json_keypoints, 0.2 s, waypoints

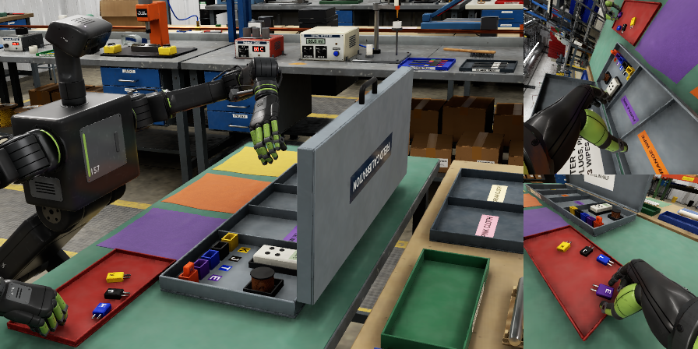R 328 -491 22, -21 42 -88, 89 45 0, 21, tips 15 21 125, 15 72 125, 7 44 74, -10 40 66, -21 39 60. L 524 129 183, 41 1 -91, -2 100 1, 90, tips 15 6 124, 21 -99 126, 4 -100 126, -13 -100 122, -28 -100 105. Base. Camera 1185 -1250 679, -42 84 -34, 90 44 -5
{"right": {"points": [353.8, -541.3, 127.7, 309.8, -500.1, 21.9, 346.7, -481.4, 21.9], "thumb": [15.0, 21.4, 124.5], "index": [15.3, 71.9, 125.4], "middle": [6.5, 43.5, 74.2], "ring": [-9.8, 40.2, 65.9], "little": [-20.9, 39.4, 59.7]}, "left": {"points": [474.7, 127.7, 291.9, 523.1, 184.6, 183.0, 525.2, 74.2, 182.2], "thumb": [14.8, 5.9, 124.2], "index": [21.1, -99.4, 125.6], "middle": [4.5, -99.6, 125.7], "ring": [-12.9, -99.5, 121.6], "little": [-28.3, -99.5, 105.0]}, "base": [0.0, 0.0, 0.000]}

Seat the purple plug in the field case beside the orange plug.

{"right": {"points": [354.0, -541.0, 123.8, 310.1, -499.8, 18.0, 346.8, -481.2, 18.0], "thumb": [14.9, 21.5, 124.5], "index": [15.2, 71.8, 125.4], "middle": [6.5, 43.5, 74.0], "ring": [-9.9, 40.2, 66.0], "little": [-21.5, 39.3, 59.1]}, "left": {"points": [474.9, 127.7, 292.1, 523.3, 184.6, 183.1, 525.4, 74.2, 182.4], "thumb": [14.9, 5.2, 124.2], "index": [21.0, -98.5, 125.6], "middle": [4.5, -99.8, 125.7], "ring": [-12.8, -99.2, 121.5], "little": [-28.2, -99.7, 105.1]}}
